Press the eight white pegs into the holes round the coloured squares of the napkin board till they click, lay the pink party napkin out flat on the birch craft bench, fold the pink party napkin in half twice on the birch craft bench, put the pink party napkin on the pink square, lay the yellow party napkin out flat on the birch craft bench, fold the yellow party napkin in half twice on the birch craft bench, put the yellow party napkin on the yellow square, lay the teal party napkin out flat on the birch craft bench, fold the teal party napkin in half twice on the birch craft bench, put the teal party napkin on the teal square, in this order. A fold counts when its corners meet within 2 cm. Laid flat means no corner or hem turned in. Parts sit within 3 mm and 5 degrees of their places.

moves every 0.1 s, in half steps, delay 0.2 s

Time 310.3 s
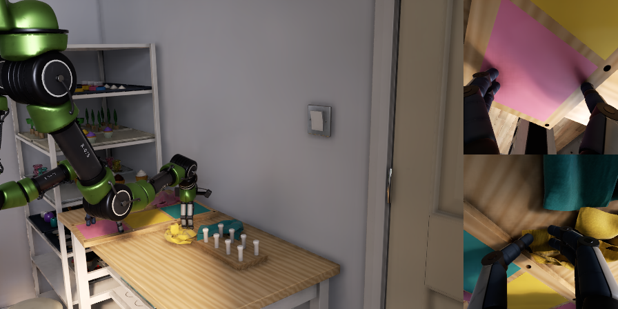C512 R459646640500600500491500400021t500480646i512518647m488519647e414593548 L386643633500600501585501448126t500575643i512428644m488427644e310601583

Rt500505500i500494500m500495500
Rt500505500i500494500m500495500
Rt500505500i500494500m500495500
R500508502t500505500i500494500m500495500
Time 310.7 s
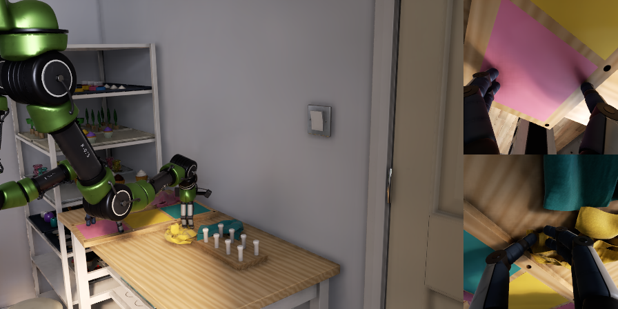C512 R459646640500600500491500400010t500486645i512512647m488513647e414593548 L386643633500600501585501448126t500575643i512428644m488427644e310601583

Rt500505500i500494499m500494499
R500506502t500505500i500494499m500494499
Rt500501500i500493499m500494500
Ri500495499
Rt500500499i500498499m500493499
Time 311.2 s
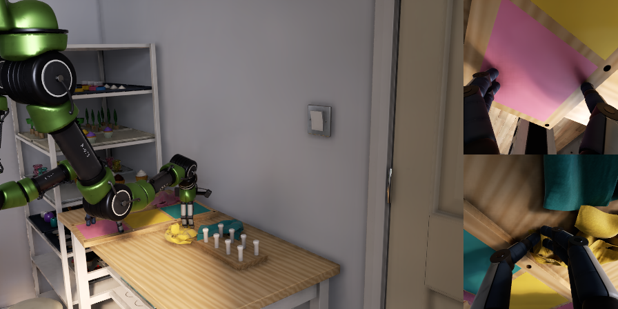C512 R459646640500600500491500400001t500490646i512508648m488509647e414593549 L386643633500600501585501448126t500575643i512428644m488427644e310601583

Rt500507497i500493497m500493497
Rt500520490i500483492m500485492
Rt500531482i500475486m500477486
Rt500534478i500473484m500474484
Rt500533478i500474484
hold
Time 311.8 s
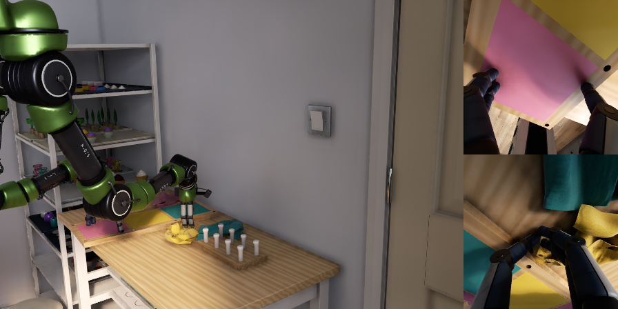C512 R459646640500600500491500400000t500491645i512502646m488505647e414593548 L386643633500600501585501448126t500575643i512428644m488427644e310601583

R500506502
hold
hold
hold
hold
Rt500531479
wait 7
R502506502
R504504503
R505504505
R505504505
R507502507t500528481i500482488
R507502507
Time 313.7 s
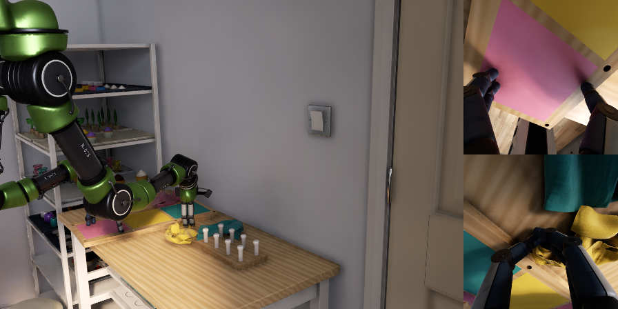C512 R459646640500600500491500400000t500494643i512497643m488505646e415593549 L386643633500600501585501448126t500575643i512427644m488427644e310601583

R507500507
R507500507
R507500505
R507500505
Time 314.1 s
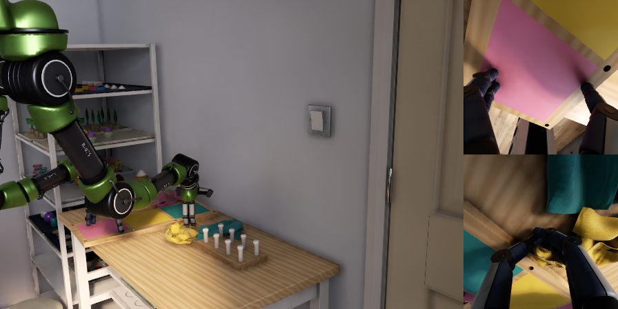C512 R460646641500600500491500400000t500494643i512496643m488505646e415593550 L386643633500600501585501448126t500575643i512427644m488427644e310601583

R507500505
R509502508
R509502508
R509502506
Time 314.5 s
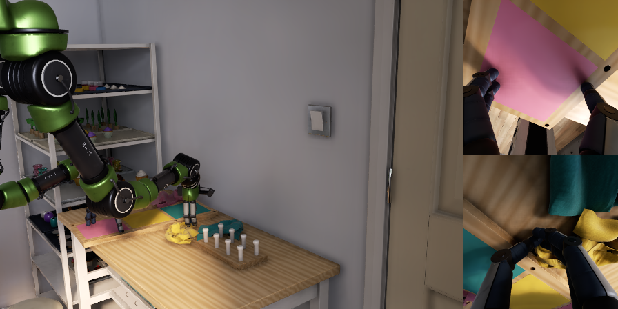C512 R461645641500600500491500400000t500494643i512496643m488505646e416592550 L386643633500600501585501448126t500575643i512427644m488427644e310601583

R507502505
R507502505
R509502506
R509500506
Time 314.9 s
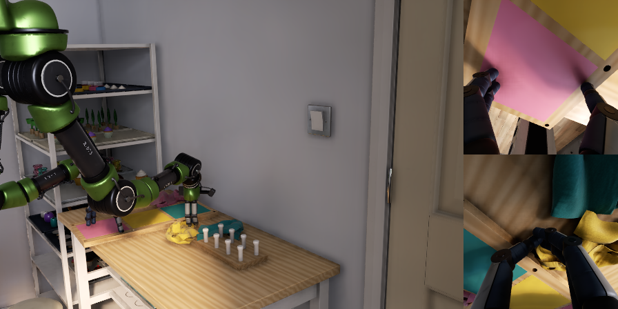C512 R462645642499600500491500400000t500494643i512496643m488505646e417591551 L386643633500600501585501448126t500575643i512427644m488427644e310601583

R509500506500502498500
R509500506
R509502506
R509502508
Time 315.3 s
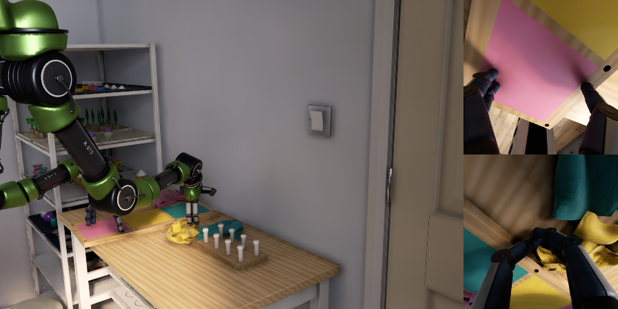C512 R463645643500600500491500400000t500494643i512497643m488505646e417591552 L386643633500600501585501448126t500575643i512427644m488427644e310601583

R509502508500500500500
R509502508
R509502506
R509502506
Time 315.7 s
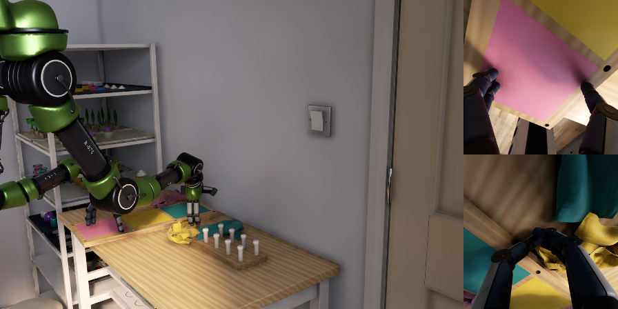C512 R464645643500600500491500400000t500495643i512497643m488505646e418590553 L386643633500600501585501448126t500575643i512427644m488427644e310601583

R509502508
R511500508
R511500508
R511500506
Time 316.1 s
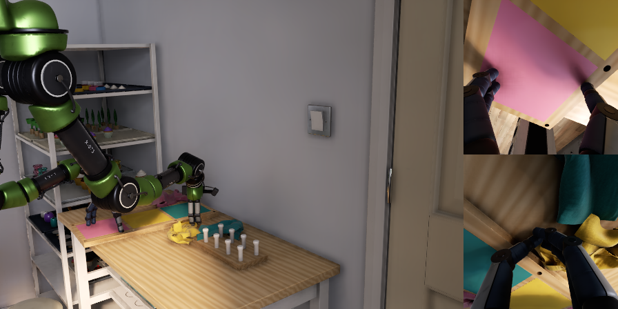C512 R465645644499600500491500400000t500495643i512497643m488505646e419590553 L386643633500600501585501448126t500575643i512427644m488427644e310601583

R511500506
R513500507
R513500507
R513502507
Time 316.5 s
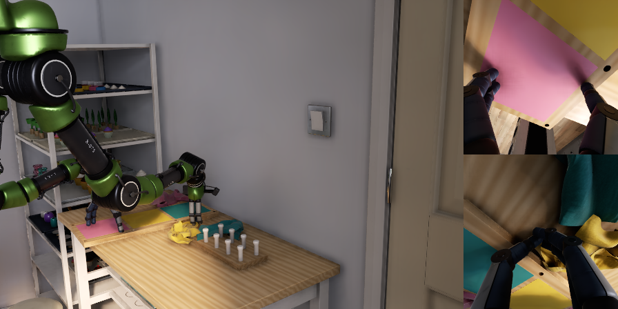C512 R466645645499600500491500400000t500495643i512497643m488506646e419589554 L386643633500600501585501448126t500575643i512427644m488427644e310601583

R513500507
R515500507
R515500507
R515500507
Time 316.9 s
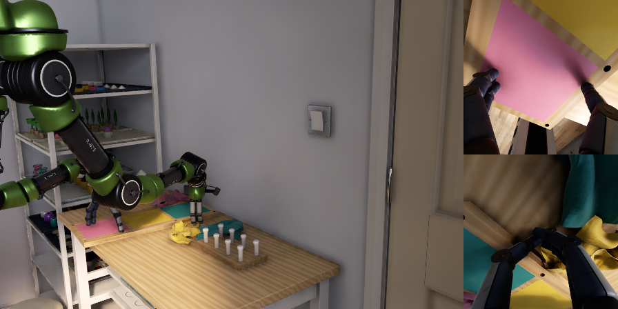C512 R466645645499600500491500400000t500495643i512497643m488506646e420588555 L386643633500600501585501448126t500575643i512428644m488427644e310601583

R517500507
R519500508 L496534501
R519500508
R519500508
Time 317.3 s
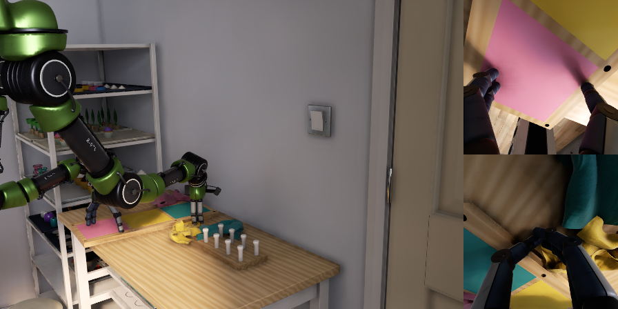C512 R467646646499600500491500400000t500495643i512497643m488506647e421588556 L386643633500600501585501448126t500575643i512428645m488427644e310601583

R519500508
R519500508m500472484
R519500508t500524484i500483489
R519500508
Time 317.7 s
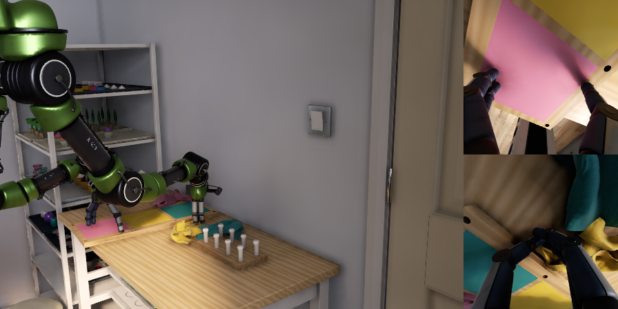C512 R468646647499600500491499400000t500498642i512496643m488507647e421587557 L386643633500600502585501448126t500575643i512428645m488427644e310601583

R521500508
R521500508
R523500507
R523500507
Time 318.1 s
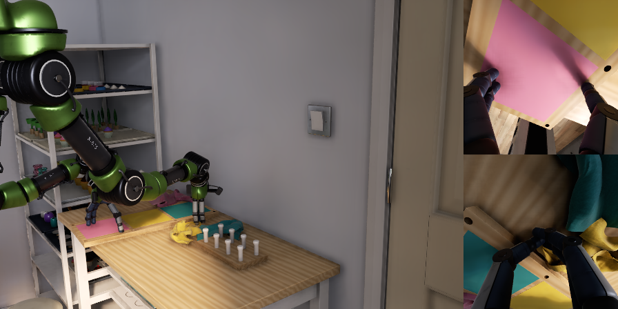C512 R468646647499600500491499400000t500498641i512496643m488508648e422586558 L386643633500600502585501448126t500575643i512428645m488427644e310601583

R525500507
R525500509
R527500509
R529500510
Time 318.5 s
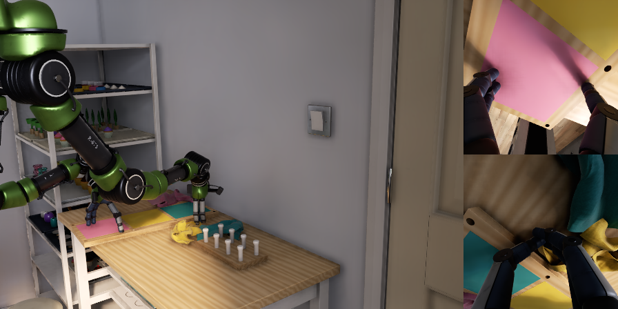C512 R469645648498600499491499400000t500500641i512496643m488508648e423586558 L386643633500600502585501448126t500575643i512428645m488427644e310601584

R531500508 L496534501
R531500508
R533500509
R533500509
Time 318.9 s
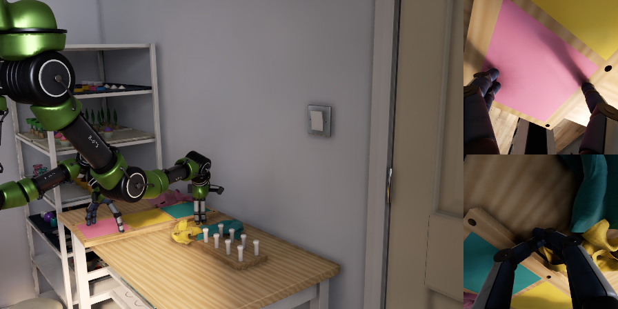C512 R469646649498600499491499400000t500501640i512496643m488509648e423585559 L386643633500600502585501448126t500576643i512428645m488428645e310601584

R504504503500500500500
L496536499
Rt500520486
hold
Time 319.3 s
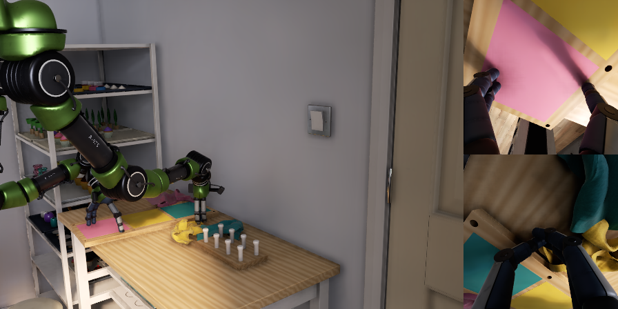C512 R469646649498600499492499400000t500501640i512496642m488508648e424584560 L386643633500600502585501448126t500576643i512428645m488428645e310601584

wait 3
L496536501
hold
hold
R508504502
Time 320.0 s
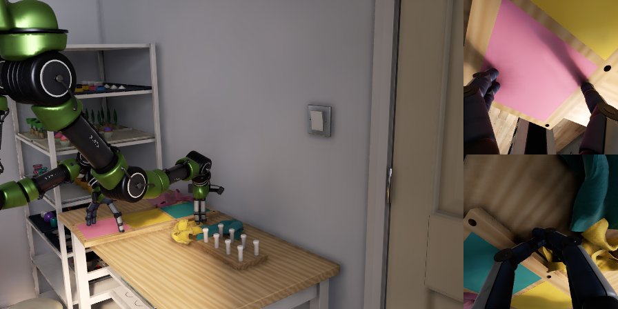C512 R469646649497600499492499400000t500501640i512495642m488508648e423584560 L386643633500600502585501448126t500575643i512427644m488427644e310601583

R510504502
R514504503
R516502503
R518502503
R518502503
R518502503
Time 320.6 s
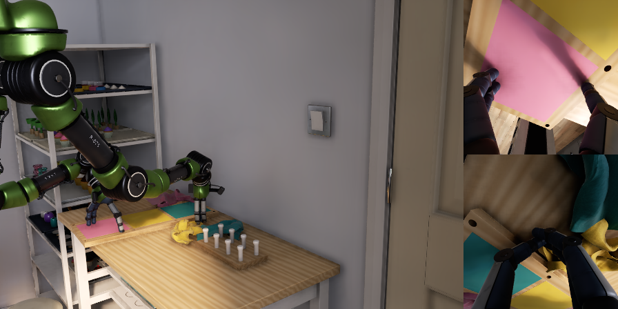C512 R469646649497600499492499400000t500501640i512495642m488508648e424584560 L386643633500600502585501448126t500575643i512428645m488427644e310601584

hold
hold
R520502504
R522502502
R524502503
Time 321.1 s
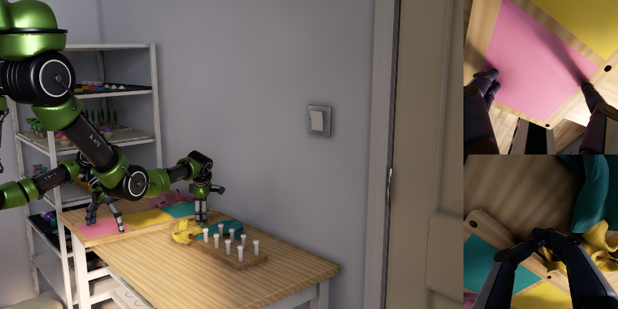C512 R470646649497600499492499400000t500501640i512495642m488508648e424584560 L386643633500600502585501448126t500575643i512428645m488427644e310601584

R524502505
R526500505
R526500503
R526500503
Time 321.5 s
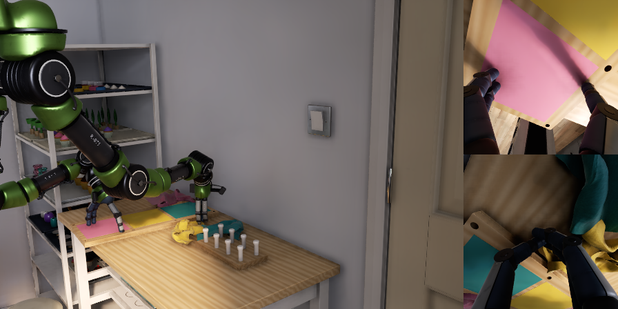C512 R470646649497600499492499400000t500501640i512495642m488508648e425583561 L386643633500600502585501448126t500575643i512428645m488427644e310601584

hold
hold
hold
hold
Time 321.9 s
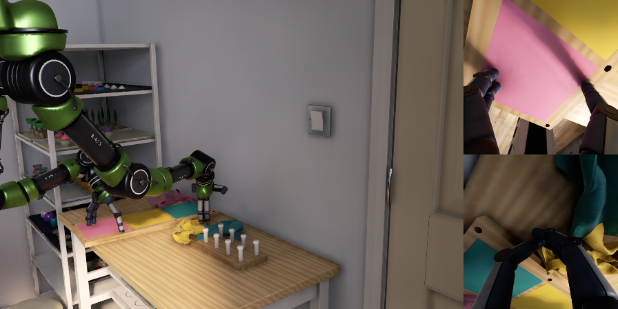C512 R472645649497600499492499400000t500502640i512495642m488508648e426583561 L386643633500600502585501448126t500575643i512428645m488427644e310601584

hold
hold
hold
hold
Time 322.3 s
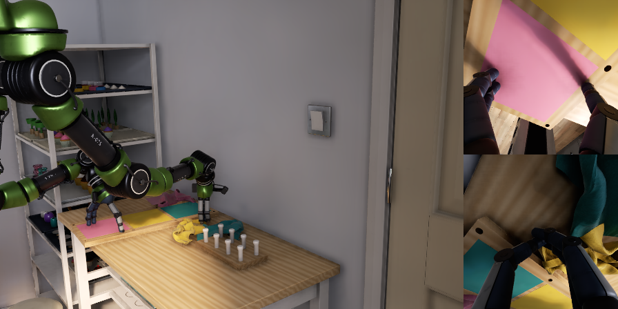C512 R473645649497600499492499400000t500502640i512495642m488508648e426582561 L386643633500600502585501448126t500575643i512428645m488427644e310601584

R512502502
R514502503
R516502503
R516502503
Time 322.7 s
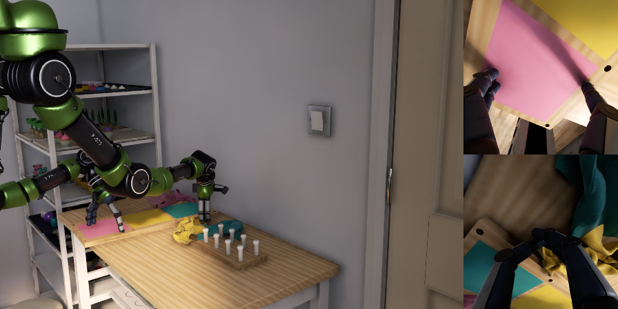C512 R473645649497600499492499400000t500502640i512495642m488508648e426582561 L386643633500600502585501448126t500575643i512428645m488427644e310601584

R518502503
R518502503
hold
hold
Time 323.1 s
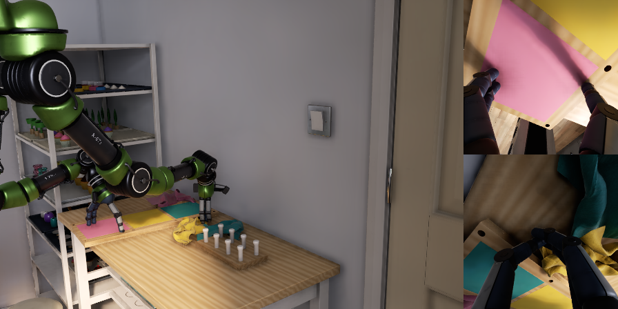C512 R474645650497600499492499400000t500502640i512495642m488508648e427582562 L386643633500600502585501448126t500575643i512428645m488427644e310601584

R514500501
hold
hold
hold
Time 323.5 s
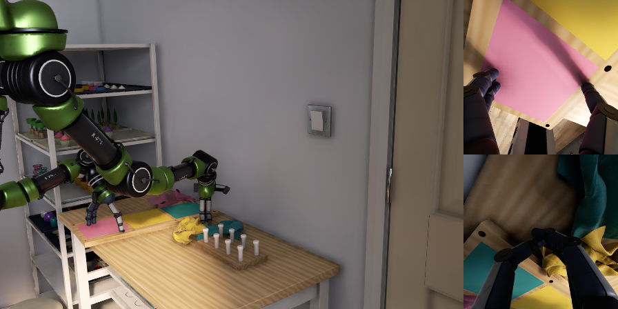C512 R474645650497600499492499400000t500502640i512494642m488508648e427581562 L386643633500600502585501448126t500575643i512428645m488427644e310601584

hold
hold
R512502502
R514502503
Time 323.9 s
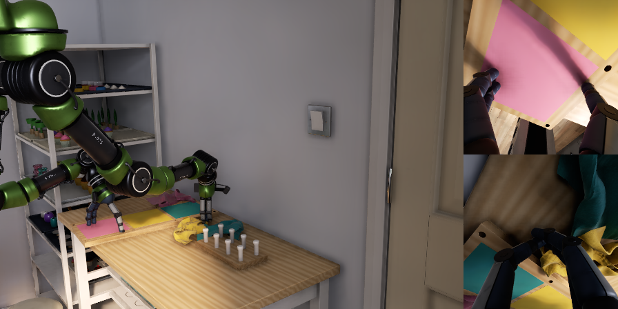C512 R474645649497600499492499400000t500502640i512494642m488508648e427581562 L386643633500600502585501448126t500575643i512428645m488427644e310601584

R516502503
R518502502
R520500502
R522500502
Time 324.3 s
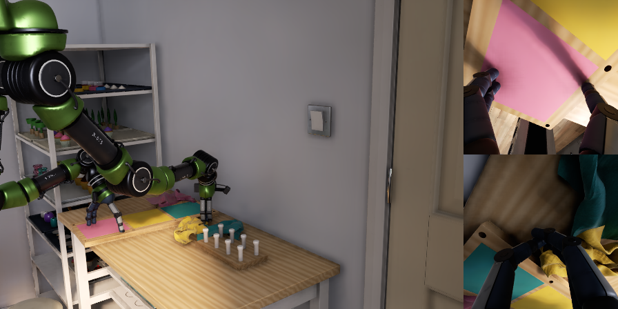C512 R474645650497600499492499400000t500502640i512494642m488508648e427581562 L386643633500600502585501448126t500575643i512428645m488427644e310601584

R524500503
hold
Rm500470482
Ri500485491
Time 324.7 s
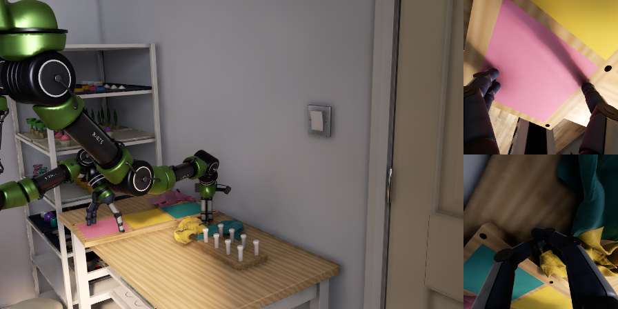C512 R475645650497600499492499400000t500502640i512494642m488508648e428581562 L386643633500600502585501448126t500576643i512428645m488427644e310601584

hold
hold
hold
R518500502
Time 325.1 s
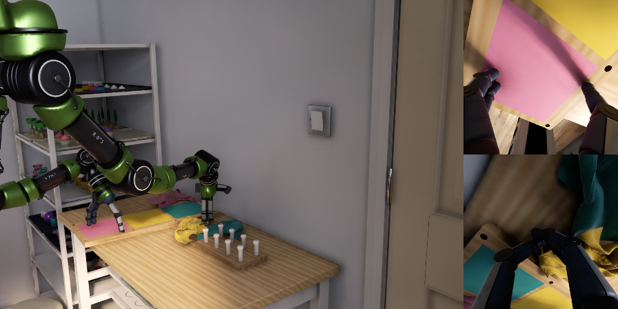C512 R475645650497600499492499400000t500502640i512494642m488509648e428580562 L386643633500600502585501448126t500576643i512428645m488427644e310601584

hold
hold
hold
hold
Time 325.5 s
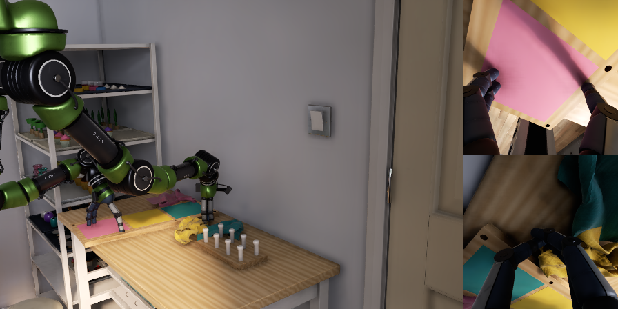C512 R476645650497600499492499400000t500502640i512494642m488508648e428580562 L386643633500600502585501448126t500576643i512428645m488427644e310601584

hold
hold
hold
hold
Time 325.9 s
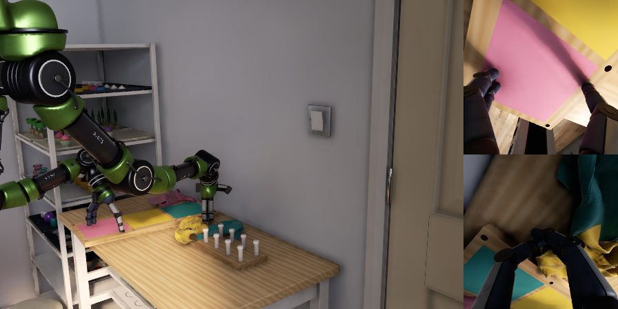C512 R476645650497600499492499400000t500502639i512494642m488509648e428580562 L386643633500600502585501448126t500576643i512428645m488427644e310601584

hold
hold
hold
hold
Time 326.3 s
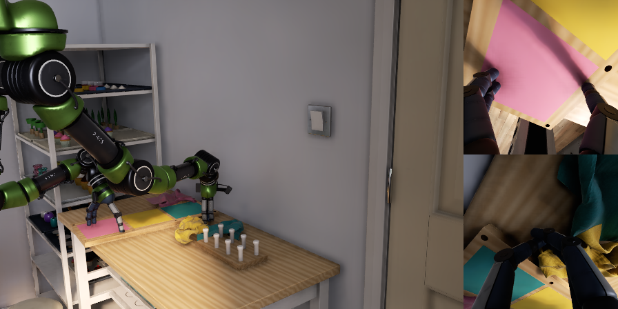C512 R476645649497600499492499400000t500502639i512494642m488508648e428581562 L386643633500600502585501448126t500576643i512428645m488427644e310601584

hold
hold
hold
hold
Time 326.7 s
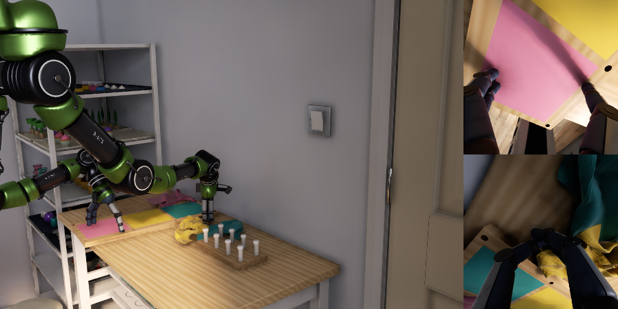C512 R476645650497600499492499400000t500502639i512494642m488508648e428580562 L386643633500600502585501448126t500576643i512428645m488427644e310601584

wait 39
R514500501
hold
R516500501
R518500502
R518500500
R518500500
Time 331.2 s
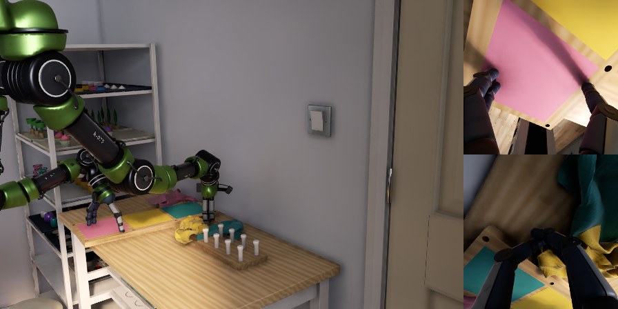C512 R476645650497600499492499400000t500502639i512494642m488508648e428580563 L386643633500600502585501448126t500576643i512428645m488427644e310601584

R520500500
R520500500
R522500500
R522500500
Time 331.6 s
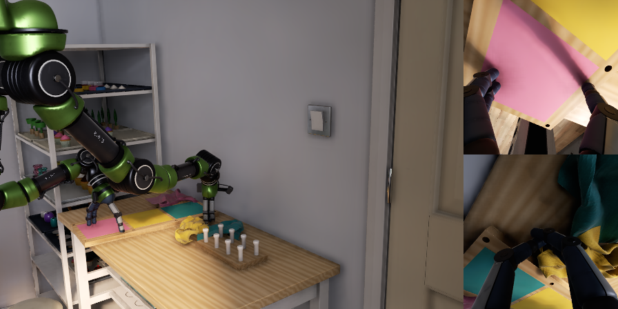C512 R477645650497600499492499400000t500502640i512494642m488508648e429580563 L386643633500600502585501448126t500576643i512428645m488428644e310601584

R504504503500500500500 L502502502500500500500
hold
hold
hold
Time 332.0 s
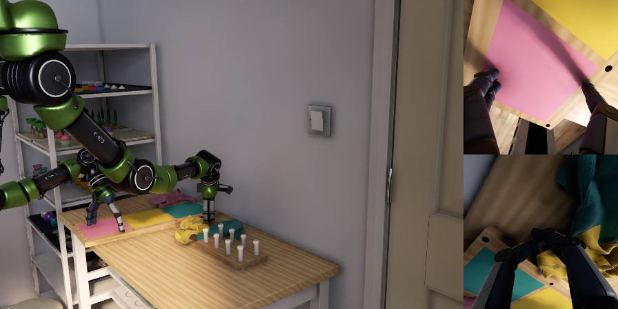C512 R477645650497600499492499400000t500502639i512494642m488508648e429580563 L386643634499600502585502448126t500576643i512429645m488429645e310601584

hold
hold
hold
hold
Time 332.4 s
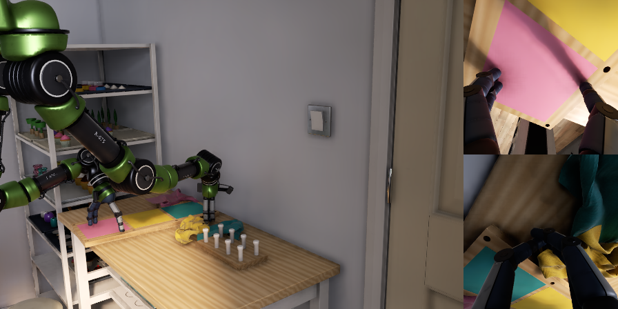C512 R477645650496600499492498400000t500502639i512494642m488508648e429580563 L387642634500600502585501448125t500573644i512431646m488430646e310601584

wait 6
L498506498
hold
hold
hold
hold
hold
Lm500502501
R502502498
R500500498
R497500495
R495500495 Li500502501
R493498493 Lt500495502m500503501
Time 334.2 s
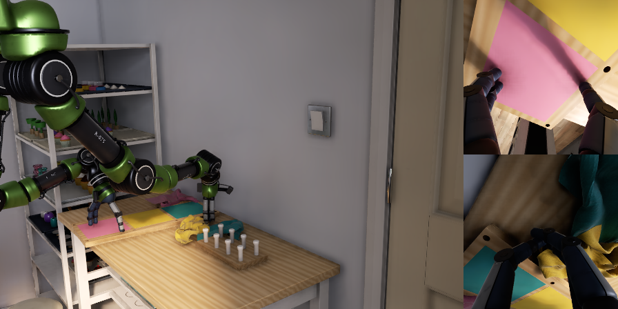C512 R477645650496600499492498400000t500502639i512494642m488508648e429580563 L387642634500600502585501448124t500572645i512431646m488431646e310601584

R491498494
R491498494 Lt500494502i500503501m500504501
R491498494 Lt500493502i500504501m500505501
Lt500492502i500505501m500506501
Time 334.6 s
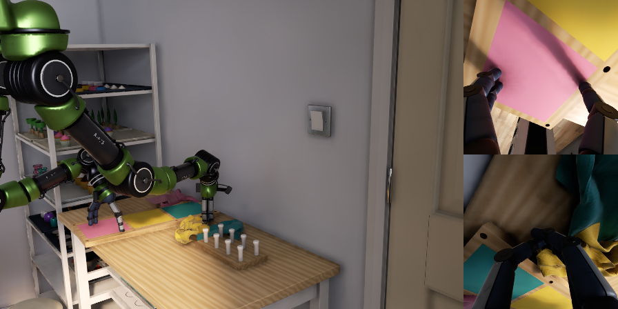C512 R476645649497600499492499400000t500502639i512494642m488508648e427581561 L387642634500600502585501448124t500572645i512431646m488431646e310601584

Lm500505502
Lt500494501i500504501
Lt500496501i500502501m500502501
Lt500497501
Lt500498501
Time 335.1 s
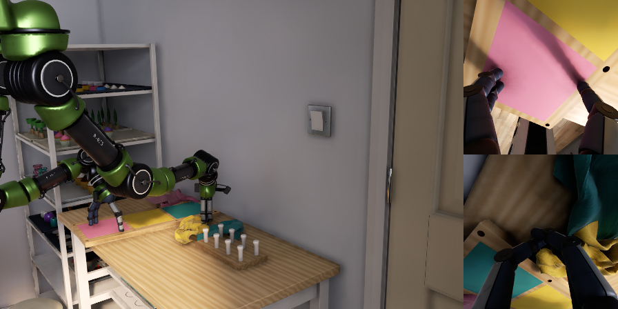C512 R475645649497600499492499400000t500502639i512494642m488508648e427582561 L387642634500600502585501448119t500569645i512433647m488432647e310601584

Li500501500m500501500
Lt500499501i500499500
R498498498
R497496495
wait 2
R498498498
hold
